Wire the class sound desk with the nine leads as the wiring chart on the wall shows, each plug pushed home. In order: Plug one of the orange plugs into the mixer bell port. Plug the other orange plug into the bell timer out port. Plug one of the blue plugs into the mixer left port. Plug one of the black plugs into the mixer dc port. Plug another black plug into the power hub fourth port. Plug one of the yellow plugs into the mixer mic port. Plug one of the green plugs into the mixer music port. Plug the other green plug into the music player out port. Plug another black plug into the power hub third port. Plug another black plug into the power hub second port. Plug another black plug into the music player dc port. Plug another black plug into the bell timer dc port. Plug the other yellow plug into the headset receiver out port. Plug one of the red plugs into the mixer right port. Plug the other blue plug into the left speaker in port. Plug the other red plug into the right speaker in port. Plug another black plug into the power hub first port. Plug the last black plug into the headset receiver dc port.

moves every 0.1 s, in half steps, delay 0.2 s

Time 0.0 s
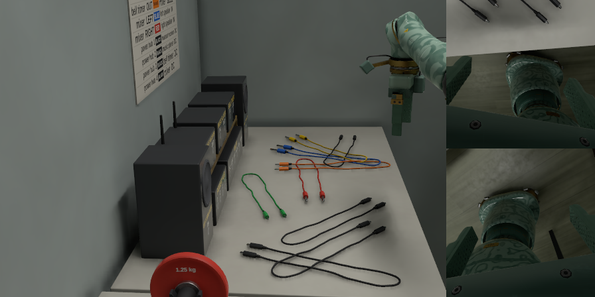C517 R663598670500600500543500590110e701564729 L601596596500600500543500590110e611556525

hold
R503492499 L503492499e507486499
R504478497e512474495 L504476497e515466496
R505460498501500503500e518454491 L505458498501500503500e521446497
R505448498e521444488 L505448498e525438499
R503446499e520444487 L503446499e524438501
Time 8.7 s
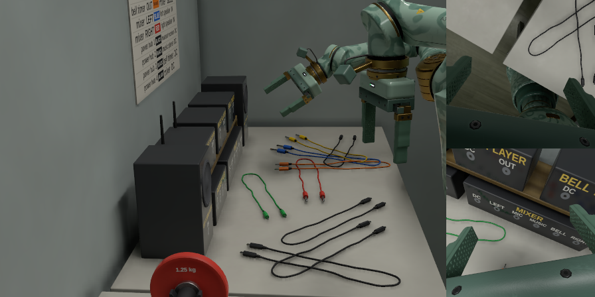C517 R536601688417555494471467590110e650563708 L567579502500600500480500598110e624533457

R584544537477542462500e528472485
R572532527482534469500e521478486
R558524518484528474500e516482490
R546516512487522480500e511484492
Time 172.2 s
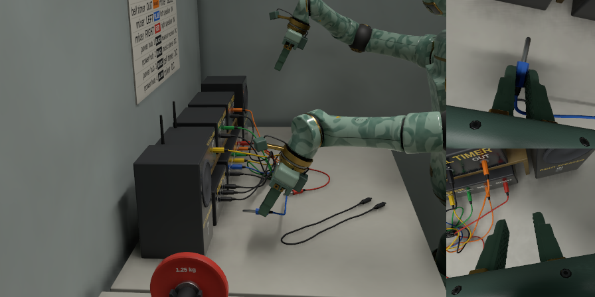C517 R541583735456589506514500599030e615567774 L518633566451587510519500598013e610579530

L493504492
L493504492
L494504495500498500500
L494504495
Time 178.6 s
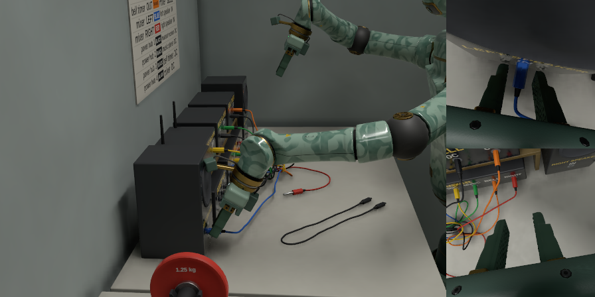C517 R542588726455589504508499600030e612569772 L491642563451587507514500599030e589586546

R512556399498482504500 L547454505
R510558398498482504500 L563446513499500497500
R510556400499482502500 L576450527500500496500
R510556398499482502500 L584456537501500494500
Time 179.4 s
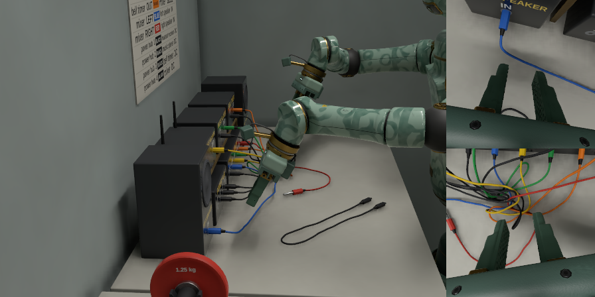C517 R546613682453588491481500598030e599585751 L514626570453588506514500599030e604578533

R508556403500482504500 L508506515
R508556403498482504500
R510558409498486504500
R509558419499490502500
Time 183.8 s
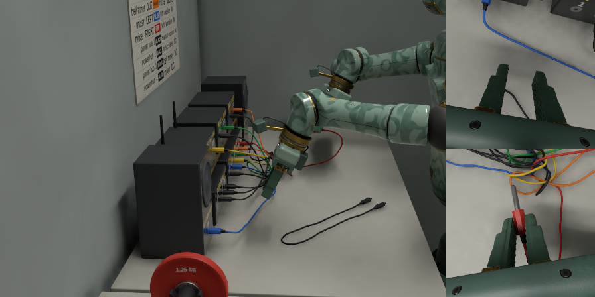C517 R562617676449585489479500598013e599590749 L521626576456590506514500599030e605578533

R481510611500512500500e557520571
R477512609502512501500e558522562
R472514607502512501500
R465518603500512500500
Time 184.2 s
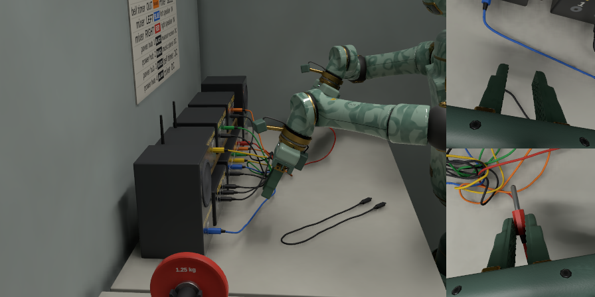C517 R558619701449586493488501599013e611592767 L521626576456590506514500599030e605578533

R459522600500514500500
R456524599502514501500
R455524591502512501500
R457526586501510503500
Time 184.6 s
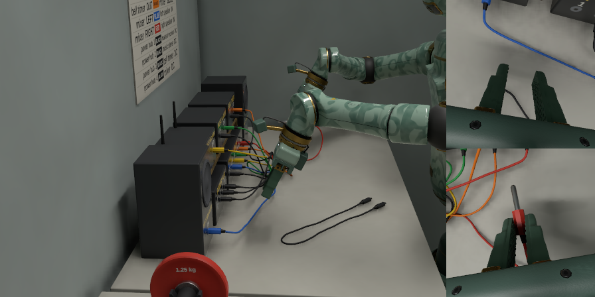C517 R550624723449586499498500600013e622595777 L521626576456590506514500599030e605578533

R464524573501508503500
R475520555500508500500
R484512532
R494504513
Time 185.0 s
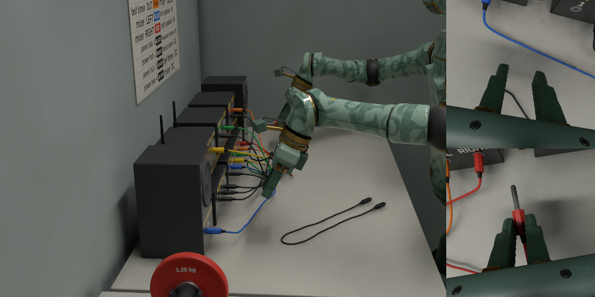C517 R541630741449586503505500600013e627598780 L521626576456590506514500599030e605578533

hold
hold
hold
hold
hold
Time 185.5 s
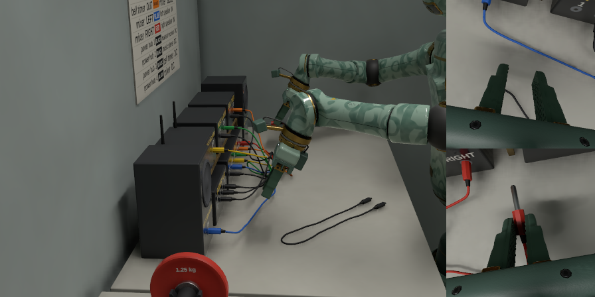C517 R540631743449586503506500600013e627598780 L521626576456590506514500599030e605578533

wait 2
R495508515500502500500
R487516536500506500500
R480524548499506502500
R478526554501506503500
R477528556502506501500
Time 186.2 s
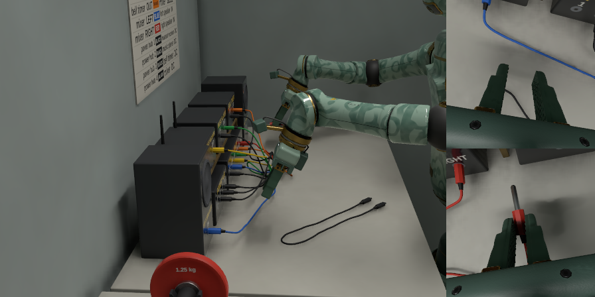C517 R538633747450586504508500600013e628599780 L521626576456590506514500599030e605578533

R476528553502506501500
R476524544
R480518535499502502500
R488510519
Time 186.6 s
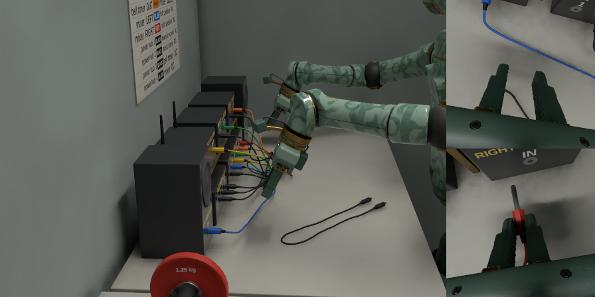C517 R533639759449586507512500599013e628601780 L521626576456590506514500599030e605578533

hold
hold
R502498501
hold
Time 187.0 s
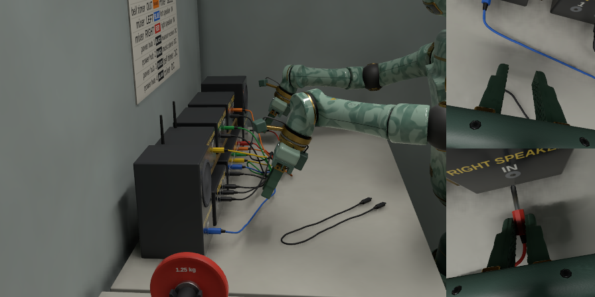C517 R530642763449586507513500599013e628601779 L521626576456590506514500599030e605578533

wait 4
R499498502
R494498504
R491500504
R491500504
R490498502
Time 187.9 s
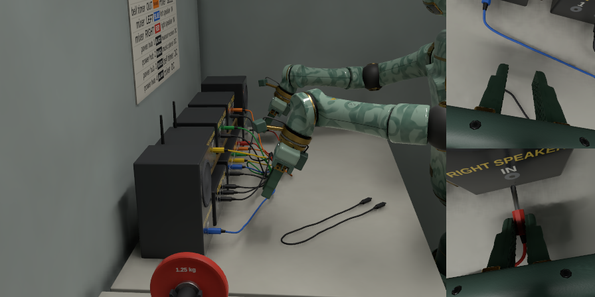C517 R529642764449586507513500599013e627601779 L521626576456590506514500599030e605578533

R490498502
R490498502
R490498502
R490498502
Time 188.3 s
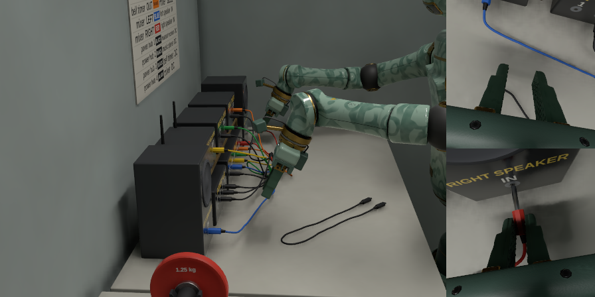C517 R527642764449586507513500599013e625601777 L521626576456590506514500599030e605578533

R490498502
R492498503
R492498503
R490498502
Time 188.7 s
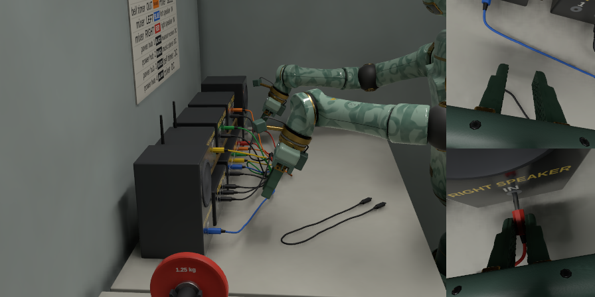C517 R525642765449586507513500599013e623601776 L521626576456590506514500599030e605578533

R487498503502502501500
R487498503
R487498503
R485498504 L500500500
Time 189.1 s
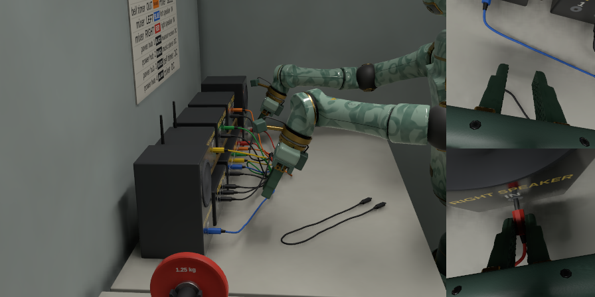C517 R523642765449586507513500599013e622601774 L521626576456590506514500599030e605578533

R485500504
R485500504
R485500504
R483500503
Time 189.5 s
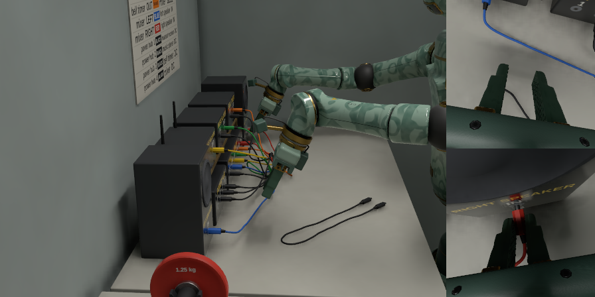C517 R521642765450586507513500599013e620601773 L521626576456590506514500599030e605578533

hold
hold
hold
R495500502 L515492505500510500500
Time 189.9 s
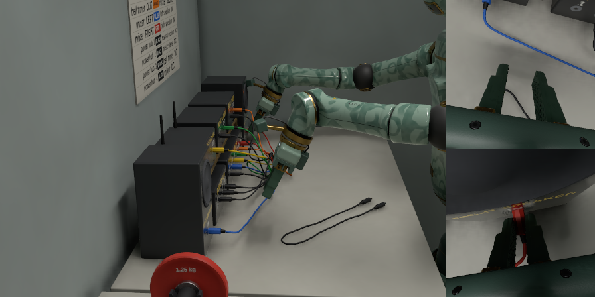C517 R520642765450586507514500599013e618600771 L521626576456589506514500599030e605578533

R500500500501500503517 L534486512500524500500
R500500500 L544490524500540500500
R503498499 L548500533502554501500
R514482498 L553506537502562501500
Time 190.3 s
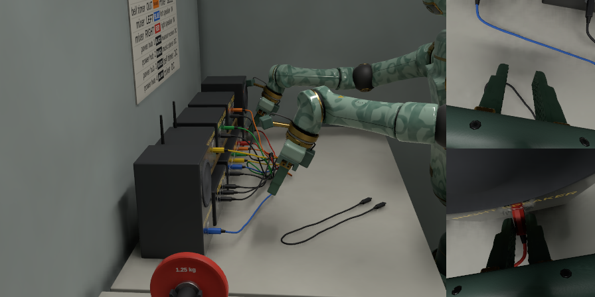C517 R520642765450586507514499599028e619600772 L526624578457589511526501597030e608577531

R525464495 L552508539502564501500
R536444486 L554508540502566501500
R543430477499500497500 L553508537502566501500
R545418464 L555510538502566501500
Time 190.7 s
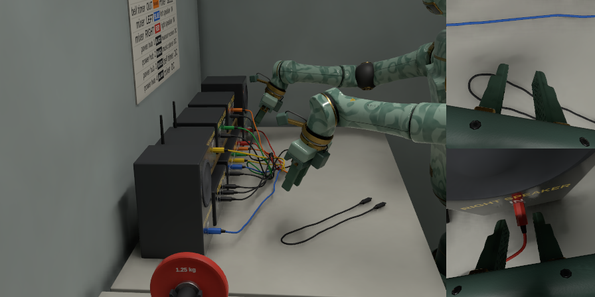C517 R523637765449586508514499599030e621600774 L537626586466589530567500575030e614576528

R539416452498500495500 L556510539502566501500
R534418445 L556510539503566499500
R531420442498500495500 L556510537503566499500
R530418439498498495500 L556510535503566499500
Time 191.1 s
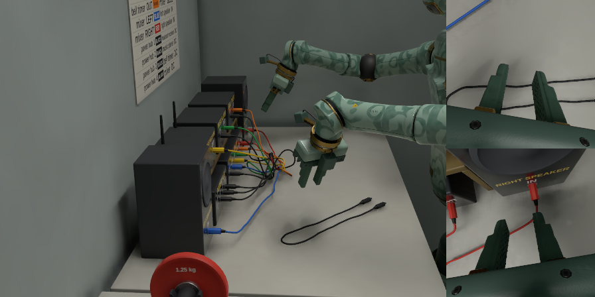C517 R532619756450587507514500599030e623593779 L549628595484588544594501533030e616576527

R528416438499498493500 L557508533503566499500e478502509
R526422444 L556508532503566499500
R523428449500500496500 L556510532501564498500
R519442458500500496500 L558512531501566498500
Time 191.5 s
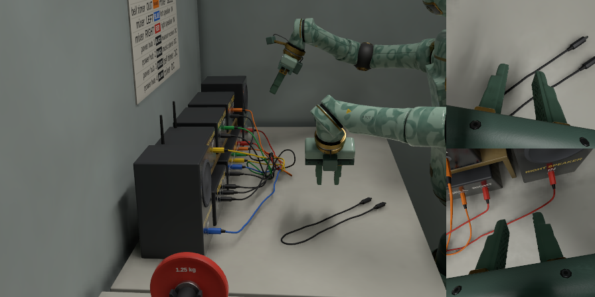C517 R538602743453588507513500599030e619583778 L561630602508587548599500483030e613577529

R513458469 L556512530503566499500
R506478483 L561522535501562498500
R503492495 L561532535501552498500
L550538529500534500500
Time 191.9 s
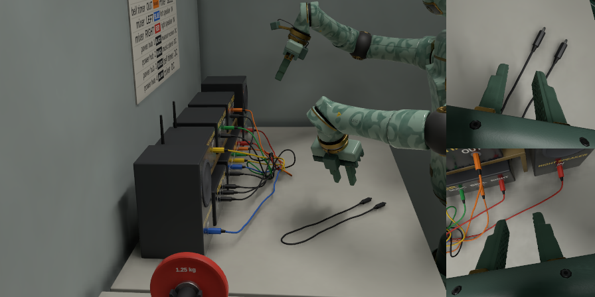C517 R542590735455589507513499599030e616573775 L574633609531587539579500438030e605580533

L536534522500514500500
L519520512
hold
L502498501500500500500
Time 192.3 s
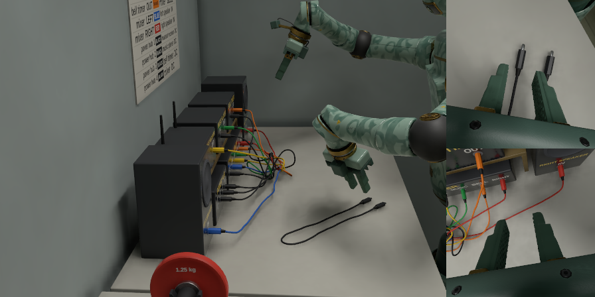C517 R542590735455589507513499599030e615573775 L583641615539586532563500423030e600584537

hold
L502500501
L505512503
L510524507
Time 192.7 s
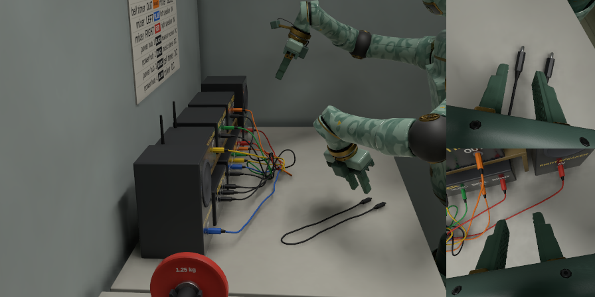C517 R542590735455589507513499599030e615573775 L584641615539586532563500422030e600584537

L513530511
L514534512
L513528509e496506503
L510520507500498500500
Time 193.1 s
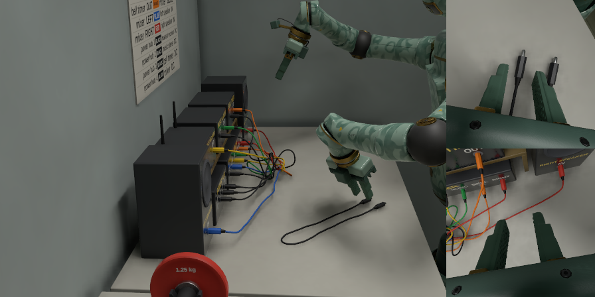C517 R542590735455589507513499599030e615573775 L586646617539586532563500423030e599586537

L504510504
L502504501500500500470
hold
hold
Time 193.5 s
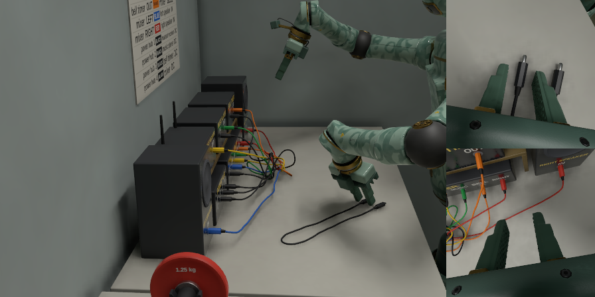C517 R542590735455589507513499599030e615573775 L587650619539586532564500423030e599588538

hold
L503496499
L499478497500498500500
L493454496500496500500
L479432492500484500500
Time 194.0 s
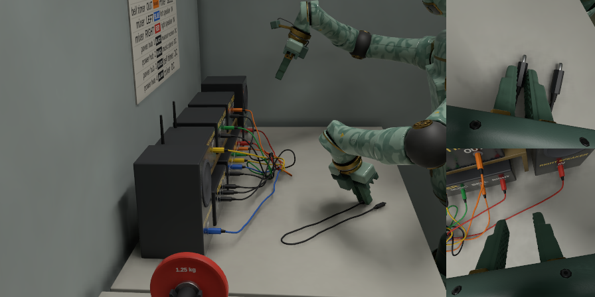C517 R542590735455589507513499599030e615573775 L587650618539586532564500423011e599588538

L464422487500466500500
L453434483500452500500
L445452484501442498500
L441466484503440499500
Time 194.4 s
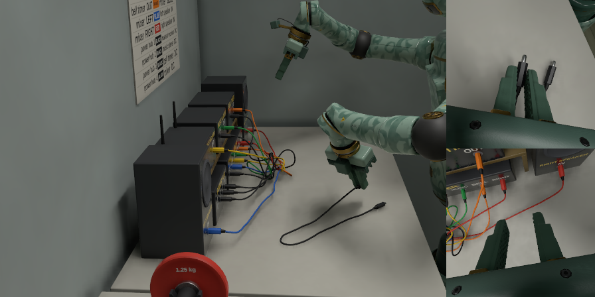C517 R542590735455589507513500599030e615573775 L583637617534587537574500432011e602582535

L439472483502438501500
L439480483500438500500
L440486481500438500500
L438488480499438502500
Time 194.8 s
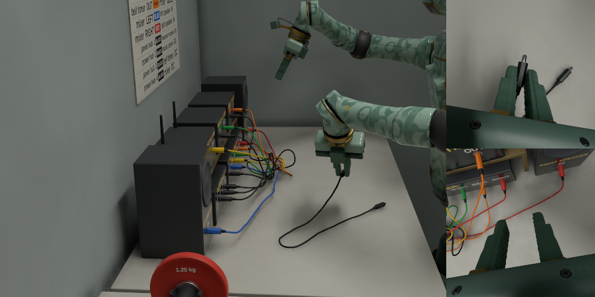C517 R542590735455589507513500599030e615573775 L570628613515586549596500472011e608579531

L440488481501438503500
L441490480502438501500
L441492475500438500500
L441490475499438502500
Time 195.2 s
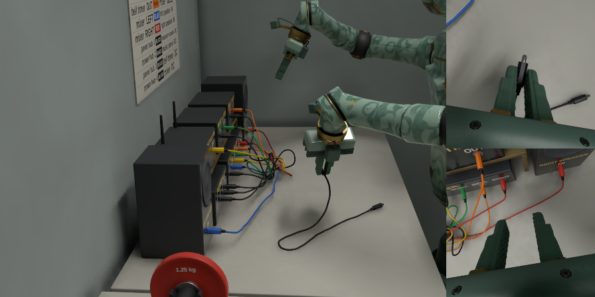C517 R542590735455589507513499599030e615573775 L556626609491586550598500518011e612577529

L443488476499438502500
L443488476499438502500e482494509
L443486476499438502500
L444484474499438502500
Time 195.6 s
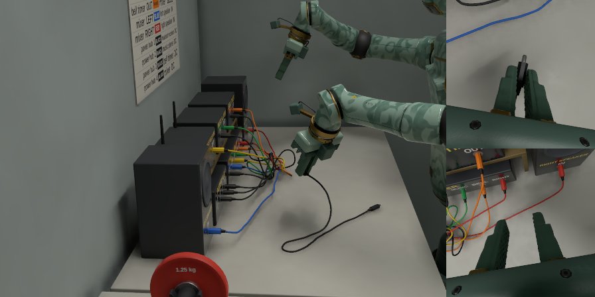C517 R542590735455589507513499599030e615573775 L543624604469586541579499562011e611577530

L443486472499438502500
L436494475499440502500
L427508480499444502500
L422538490500462500500
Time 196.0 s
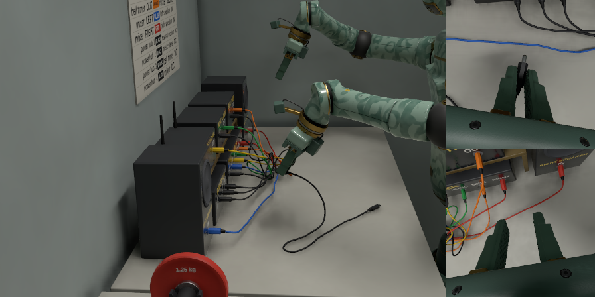C517 R542590735455589507514499599030e615573775 L530621598453586522542500591011e605577533

L423564502500484500500
L428574509499496502500e454524542
L437570509
L452556507
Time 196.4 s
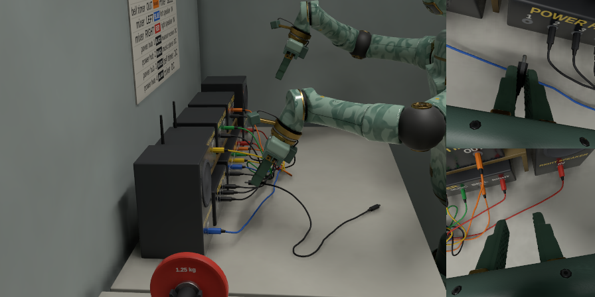C517 R542590735455589507514499599030e615573775 L513629596449586508514499599011e594580541

L466540505
L483522503
hold
hold
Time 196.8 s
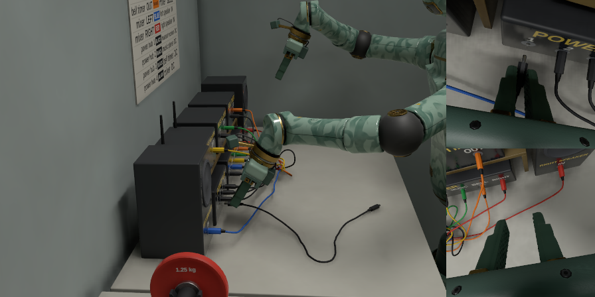C517 R542590735455589507513499599030e615573775 L502641597449586507514499599011e587585549

hold
L502500501
L498500504500500504500
L496500507501500507500
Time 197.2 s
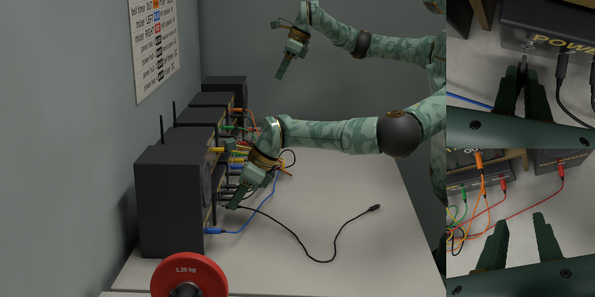C517 R542590735455589507513499599030e615573775 L501642597448585507514500599011e586585549

L493498505
L490498502
L491498500
L491498500499500502500
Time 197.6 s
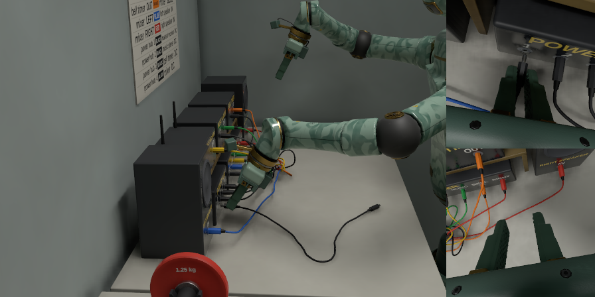C517 R542590735455589507513499599030e615573775 L500642598446584508514500599011e586586550

L491496500
L490498502
L487498503
L487498503
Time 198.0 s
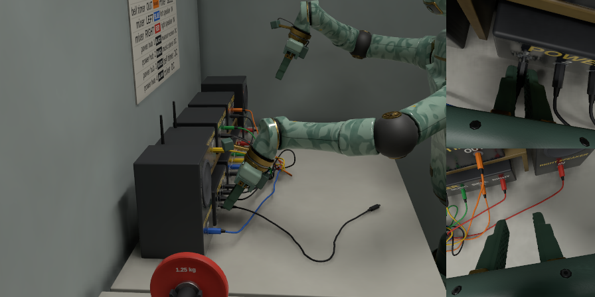C517 R542590735455589507513499599030e615573775 L498642598446584507514500599011e585586551

L485498504
L483498503
hold
hold
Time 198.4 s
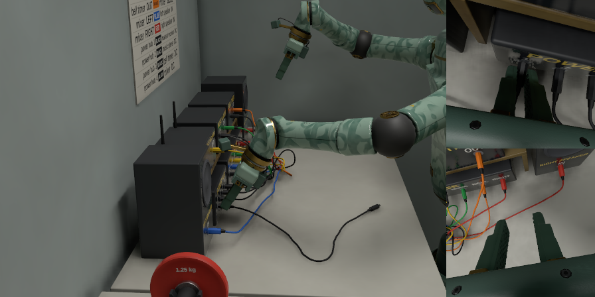C517 R542590735455589507513499599030e615573775 L496642598446584507514500599011e584586552

hold
L495498502
L499498502501500503519
L500498500
hold
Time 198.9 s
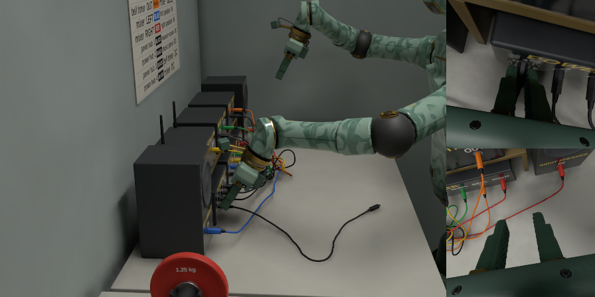C517 R542590735455589507513499599030e615573775 L496642598446584507514500599011e584586553

hold
L504496500
L514482498
L529462496
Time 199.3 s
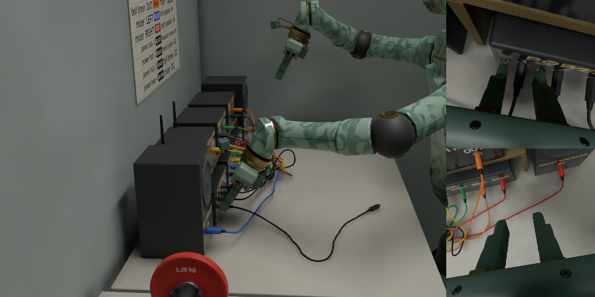C517 R542590735455589507514499599030e615573775 L496642599446584507514500599030e584586552

L546442494
L558428491
L569422492500502500500
L577422494500508500500
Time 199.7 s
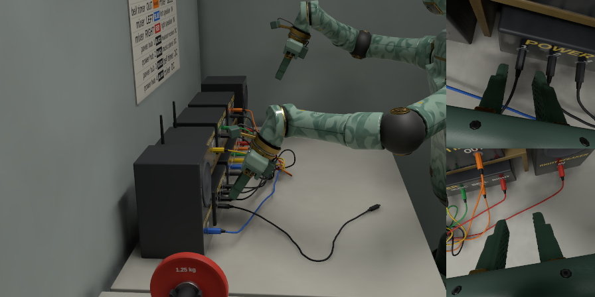C517 R542590735455589507513500599030e615573775 L503632597445583508514500599030e588583547

L581444498499526497500
L583468503498544495500
L572490509498556495500
L563508513500562496500
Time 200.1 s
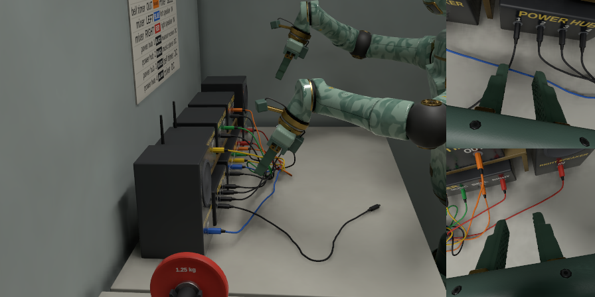C517 R542590735455589506513500599030e615573775 L520619597447584514527501596030e598577538

L556514512500562496500
L558516513497564496500
L559514511497562496500
L560516510497562496500
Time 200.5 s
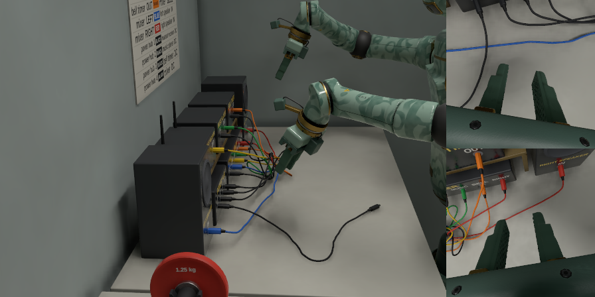C517 R542590735455589506513500599030e615573775 L534620599461585535567501574030e608577531

L560516510499564497500
L559516507499562497500
L560514505496564498500
L560514505496564498500
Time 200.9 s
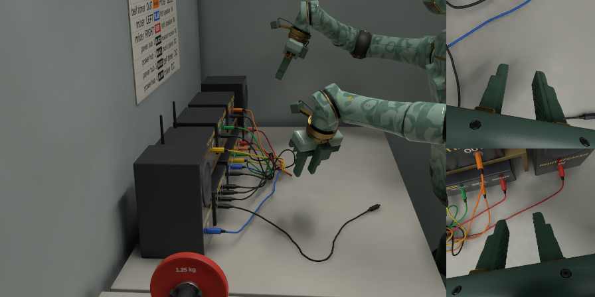C517 R542590735455589507513499599030e615573775 L547623601481586547593500536030e612577529

L561514508496564498500
L559516507496562498500
L558516504497562501500
L559516503497562501500e488498505
